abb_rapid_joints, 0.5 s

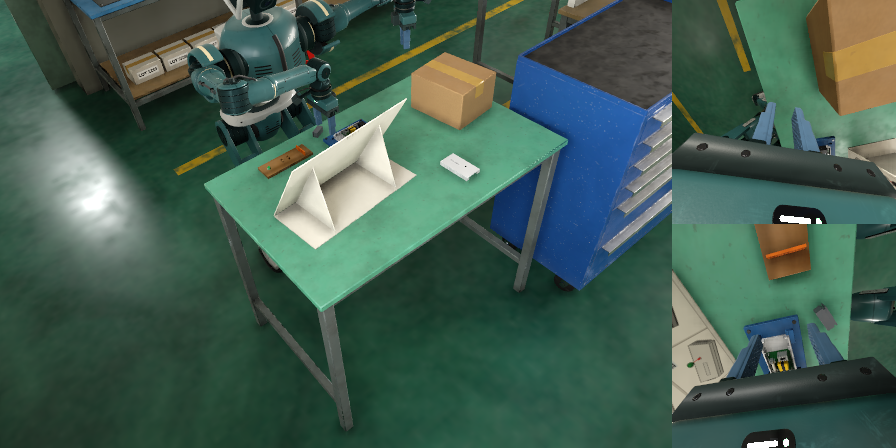R joints 105 11 -99 113 -78 79 9, 318 25 879, 0 1 -100, -100 -1 0, 64. L joints 97 100 -66 124 -73 116 -88, 258 430 994, 0 0 -100, 90 -43 0, 24. Torso joints 286. Base. Camera 1579 -762 1943, -59 37 -72, 60 79 -9
T_ROB_R: MoveAbsJ [105.4,11.3,-98.9,113.0,-77.9,78.6,8.8], vmax, fine, tool0;
T_ROB_R: g_MoveTo 63.8;
T_ROB_L: MoveAbsJ [96.9,100.1,-65.9,124.2,-72.5,115.9,-87.6], vmax, fine, tool0;
T_ROB_L: g_MoveTo 24.2;
Set_torso [286.4];
Set_base [0.0,0.0,0.0];

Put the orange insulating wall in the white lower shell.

T_ROB_R: MoveAbsJ [106.8,26.3,-101.3,127.0,-79.6,78.0,7.5], vmax, fine, tool0;
T_ROB_L: MoveAbsJ [96.8,100.2,-66.1,124.3,-72.7,115.7,-87.7], vmax, fine, tool0;
Set_torso [287.6];
Set_base [-0.2,0.0,0.0];
